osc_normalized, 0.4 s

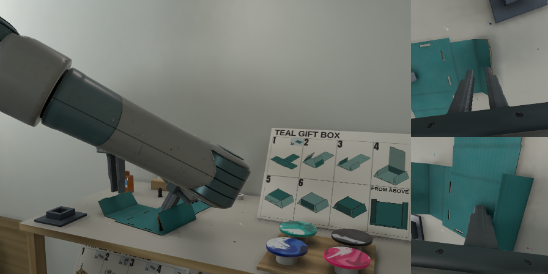R 589 17 16, -9 55 -83, 15 -82 -56, 0. L 549 200 75, 1 -4 -100, -19 98 -4, 22. Base. Camera -81 -884 421, 68 72 -15, 73 -69 -1

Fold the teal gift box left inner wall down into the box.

[-0.001, 0.003, 0.000, 0.000, 0.000, 0.000, 1.00, -0.060, 0.264, -0.140, -0.105, -0.016, 0.000, 0.65, 0.000, 0.000, 0.000]
